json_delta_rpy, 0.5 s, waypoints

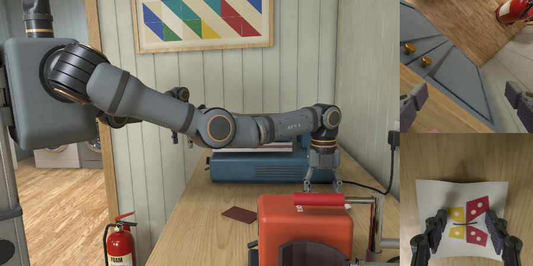R 637 -391 17, 0 0 -100, 70 -71 0, 58. L 640 307 42, 0 0 -100, 0 100 0, 106. Camera -133 -893 400, 57 79 -21, 80 -59 -5

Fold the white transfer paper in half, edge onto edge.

{"right": {"position": {"x": -7.1, "y": 84.7, "z": -1.3}, "rotation": {"roll": 0.2, "pitch": 0.1, "yaw": 0.1}}, "left": {"position": {"x": 0.0, "y": 0.0, "z": 0.1}, "rotation": {"roll": 0.0, "pitch": -0.1, "yaw": 0.0}}}
